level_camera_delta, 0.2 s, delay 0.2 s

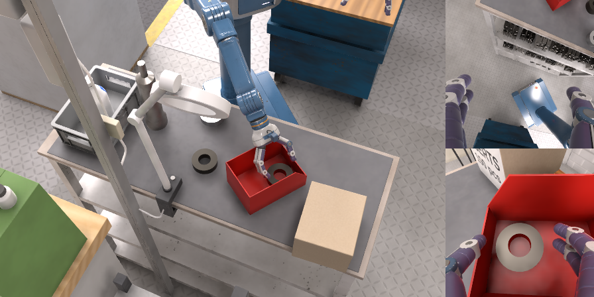R 113 1427 853, 38 72 -58, -83 -1 -56, 93, tips 0 -56 146, 12 54 147, -12 54 147. L 419 1173 1311, -21 92 -33, -97 -16 15, 126, tips 0 75 145, 12 -74 147, -12 -74 147. Camera 2531, -4 84 54, 100 5 0

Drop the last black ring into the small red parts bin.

R497431501500500501501t500500500i500500500m500500500 L500500500500500500500
